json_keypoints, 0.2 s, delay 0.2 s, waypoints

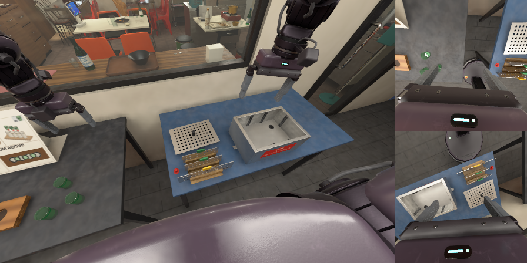R 408 -293 457, -3 12 -99, 23 97 11, 110. L 514 330 362, 0 0 -100, 0 -100 0, 110. Base. Camera 127 -18 720, 58 -15 -80, -24 -97 0
{"right": {"points": [411.1, -307.8, 575.8, 393.1, -356.4, 449.5, 422.5, -230.5, 463.9]}, "left": {"points": [513.9, 330.2, 482.1, 513.7, 265.1, 362.2, 513.7, 395.1, 362.1]}, "base": [0.0, 0.0, 0.000]}

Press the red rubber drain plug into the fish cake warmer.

{"right": {"points": [372.3, -345.8, 561.6, 335.4, -364.2, 431.6, 392.7, -252.2, 464.4]}, "left": {"points": [514.8, 330.1, 482.5, 514.6, 265.2, 362.5, 514.7, 395.2, 362.6]}, "base": [0.2, -0.3, -0.001]}
